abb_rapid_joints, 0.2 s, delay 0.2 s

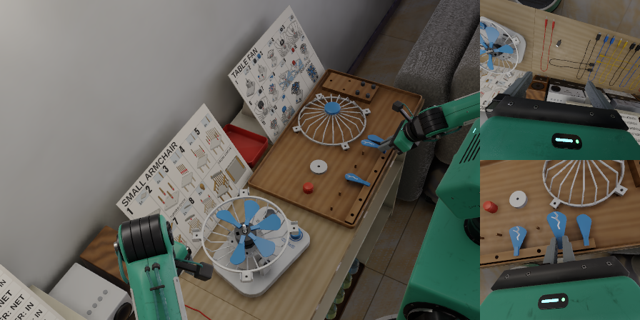R joints 84 114 -120 136 -146 35 51, 356 -492 78, 61 -2 -80, -5 -100 -1, 11. L joints 105 56 -75 100 105 -115 49, 537 334 429, 0 0 -100, 0 100 0, 110. Torso joints 606. Base. Camera 140 598 1322, 37 -53 -76, -87 -47 -10
T_ROB_R: MoveAbsJ [84.4,113.6,-119.8,135.9,-146.5,35.3,51.2], vmax, fine, tool0;
T_ROB_R: g_MoveTo 11.0;
T_ROB_L: MoveAbsJ [105.3,55.9,-74.9,100.0,104.6,-115.4,48.7], vmax, fine, tool0;
T_ROB_L: g_MoveTo 110.0;
Set_torso [605.7];
Set_base [0.0,0.0,0.0];

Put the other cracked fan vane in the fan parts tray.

T_ROB_R: MoveAbsJ [85.8,112.5,-123.6,134.7,-150.4,34.4,54.0], vmax, fine, tool0;
T_ROB_R: g_MoveTo 7.3;
Set_base [0.0,0.1,0.0];
